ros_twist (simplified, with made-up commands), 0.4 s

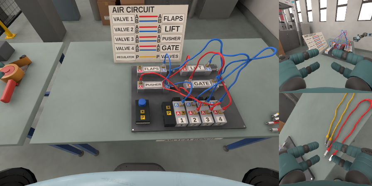R 309 -638 911, 69 -25 -68, -67 -58 -47, 26, tips 18 -21 109, 19 21 109, -19 21 109, -19 -21 109. L 415 425 1123, 49 -87 0, -87 -49 1, 26, tips 19 21 109, 19 -21 109, -19 -21 109, -19 21 109. Base. Head 0 57. Camera 120 1 1410, 54 0 -84, 0 -100 0

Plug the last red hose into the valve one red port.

right_twist: {linear: {x: -0.014, y: -0.004, z: -0.097}, angular: {x: 0.70, y: 1.17, z: -0.86}}
right_gripper: {position: 0.026}
right_thumb: {thumb_x: 0.000, thumb_y: 0.000, thumb_z: 0.000}
right_index: {index_x: 0.000, index_y: 0.000, index_z: 0.000}
right_middle: {middle_x: 0.000, middle_y: 0.000, middle_z: 0.000}
right_ring: {ring_x: 0.000, ring_y: 0.000, ring_z: 0.000}
left_twist: {linear: {x: 0.001, y: -0.001, z: 0.000}, angular: {x: 0.00, y: 0.00, z: 0.00}}
left_gripper: {position: 0.026}
left_thumb: {thumb_x: 0.000, thumb_y: 0.000, thumb_z: 0.000}
left_index: {index_x: 0.000, index_y: 0.000, index_z: 0.000}
left_middle: {middle_x: 0.000, middle_y: 0.000, middle_z: 0.000}
left_ring: {ring_x: 0.000, ring_y: 0.000, ring_z: 0.000}
cmd_vel: {linear: {x: 0.000, y: 0.000}, angular: {z: 0.000}}
head: {pan: 0.00, tilt: 0.00}
